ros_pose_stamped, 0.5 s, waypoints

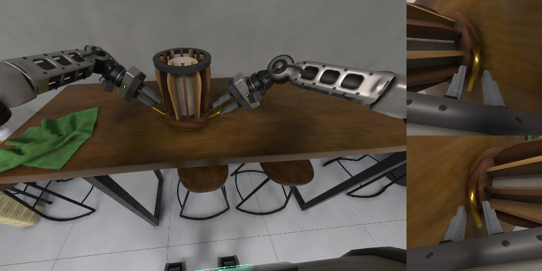R 512 -100 188, 16 73 -67, 14 65 74, 29. L 564 129 189, -17 -72 -67, 15 65 -74, 29. Base. Head -5 48. Camera 119 -7 485, 67 -6 -74, -9 -100 0
right_pose: {position: {x: 0.5125, y: -0.0997, z: 0.1880}, orientation: {x: 0.097, y: 0.908, z: 0.405, w: 0.044}}
right_gripper: {position: 0.0285}
left_pose: {position: {x: 0.5641, y: 0.1292, z: 0.1885}, orientation: {x: -0.102, y: -0.908, z: 0.404, w: 0.047}}
left_gripper: {position: 0.0285}
base: {forward: 0.0000, left: 0.0000, turn_left: 0.000}
head: {pan: -0.088, tilt: 0.836}

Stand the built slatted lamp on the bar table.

right_pose: {position: {x: 0.5065, y: -0.1284, z: 0.2159}, orientation: {x: 0.097, y: 0.908, z: 0.405, w: 0.044}}
right_gripper: {position: 0.0327}
left_pose: {position: {x: 0.5704, y: 0.1589, z: 0.2165}, orientation: {x: -0.102, y: -0.908, z: 0.403, w: 0.046}}
left_gripper: {position: 0.0317}
